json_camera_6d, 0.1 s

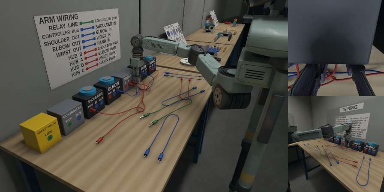R -39 -110 1282, 0 89 46, 45 -41 79, 30. Base. Camera 547, 0 -89 -46
{"arm": {"position": [-0.039, -0.110, 1.282], "rotation": [-0.892, -0.207, 0.402, 0.452, -0.408, 0.793], "gripper": 0.030}, "base": [0.000, 0.000, 0.000]}

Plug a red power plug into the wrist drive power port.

{"arm": {"position": [-0.031, -0.117, 1.271], "rotation": [-0.894, -0.205, 0.398, 0.448, -0.409, 0.795], "gripper": 0.030}, "base": [0.000, 0.000, 0.000]}
